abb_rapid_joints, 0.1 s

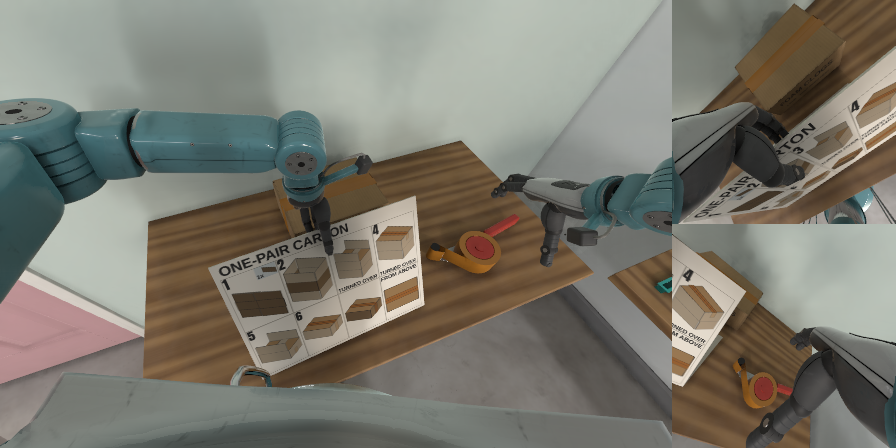R joints 87 79 -99 126 55 -50 45, 419 -306 1084, 0 0 -100, 97 26 0, 96, tips 15 -29 113, 21 122 114, 4 123 115. L joints 83 24 -95 102 76 -84 108, 389 50 1039, -48 -27 -83, -73 -41 55, 47, tips 15 -16 124, 21 -78 125, 5 -78 125. Torso joints 449. Base. Head 4 54. Camera 102 5 1496, 59 4 -81, 7 -100 0
T_ROB_R: MoveAbsJ [86.8,79.2,-99.1,126.4,54.6,-49.6,44.9], vmax, fine, tool0;
T_ROB_R: g_MoveTo 96.0;
T_ROB_R: Set_thumb [15.5,-29.3,113.2];
T_ROB_R: Set_index [21.0,122.1,113.6];
T_ROB_R: Set_middle [4.3,123.0,114.6];
T_ROB_L: MoveAbsJ [83.0,24.3,-95.5,102.0,76.3,-83.7,108.4], vmax, fine, tool0;
T_ROB_L: g_MoveTo 47.1;
T_ROB_L: Set_thumb [15.1,-15.6,124.3];
T_ROB_L: Set_index [21.1,-77.9,124.9];
T_ROB_L: Set_middle [4.6,-77.6,124.9];
Set_torso [448.9];
Set_base [0.0,0.0,0.0];
Set_head [4.0,54.0];

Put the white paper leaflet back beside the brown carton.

T_ROB_R: Set_thumb [15.9,-30.1,113.0];
T_ROB_R: Set_middle [4.3,122.6,114.2];
T_ROB_L: MoveAbsJ [83.8,24.5,-95.1,102.1,76.8,-84.4,108.2], vmax, fine, tool0;
T_ROB_L: g_MoveTo 47.0;
T_ROB_L: Set_thumb [15.2,-15.7,124.3];
T_ROB_L: Set_index [21.1,-77.8,124.9];
T_ROB_L: Set_middle [4.6,-77.7,124.9];
Set_head [3.9,54.0];
